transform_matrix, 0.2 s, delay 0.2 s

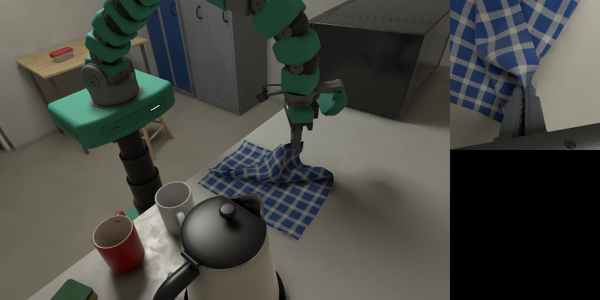R 670 139 989, -1 0 -100, -67 74 1, 3. Camera 974 -391 1438, -58 54 -61, 73 68 -10
matrix: -0.738 -0.675 -0.012 0.670 -0.675 0.738 0.001 0.139 0.008 0.009 -1.000 0.989; gripper: 0.003

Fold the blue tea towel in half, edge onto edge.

matrix: -0.908 -0.418 -0.014 0.721 -0.418 0.909 0.000 0.075 0.013 0.006 -1.000 0.993; gripper: 0.005
